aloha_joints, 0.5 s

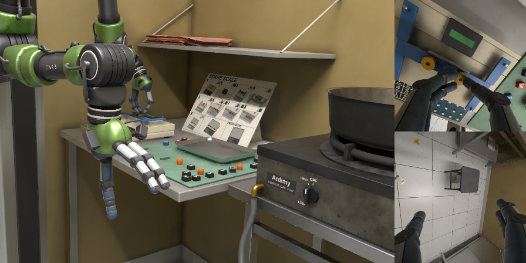R joints 35 -22 118 0 -100 0, 336 -397 148, 48 -34 -81, 66 -47 59, 126, tips 0 -75 146, 12 74 147, -12 74 147. L joints 94 17 71 37 -104 68, 109 682 112, 0 1 -100, 93 -37 0, 8, tips 0 13 144, 12 -12 145, -12 -12 145. Torso joints 843. Base. Camera 498 -1076 423, -8 97 -21, 99 9 5
[1.648, 0.294, 1.238, 0.638, -1.819, 1.185, 0.06, 0.000, 0.013, 0.144, 0.012, -0.012, 0.145, -0.012, -0.012, 0.145, 0.608, -0.388, 2.058, 0.003, -1.743, 0.006, 1.00, 0.000, -0.075, 0.146, 0.012, 0.074, 0.147, -0.012, 0.074, 0.147, 0.843, 0.000, 0.000, 0.000]

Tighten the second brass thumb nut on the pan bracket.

[1.627, 0.089, 1.513, 0.565, -1.178, 2.145, 0.15, 0.000, 0.018, 0.146, 0.012, -0.018, 0.147, -0.012, -0.017, 0.146, 0.606, -0.389, 2.058, 0.002, -1.743, 0.009, 1.00, 0.000, -0.075, 0.146, 0.012, 0.074, 0.147, -0.012, 0.074, 0.147, 0.843, 0.000, 0.000, 0.000]
